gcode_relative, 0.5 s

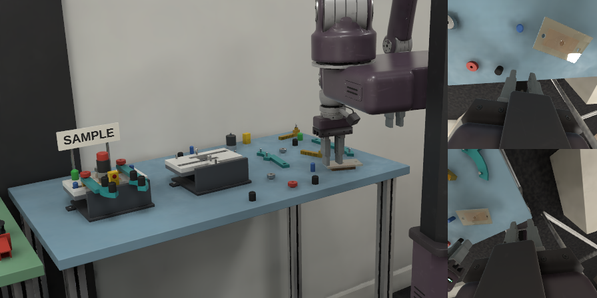R 422 -147 122, 1 0 -100, -1 -100 0, 22. L 349 80 57, 1 -1 -100, 2 -100 1, 27. Base. Camera -1039 715 527, 94 -22 -27, -25 -97 -5

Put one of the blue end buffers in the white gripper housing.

T1 G91 G1 X0.4 Y0.2 Z-0.1
T2 G91 G1 X77.3 Y17.7 Z-1.1
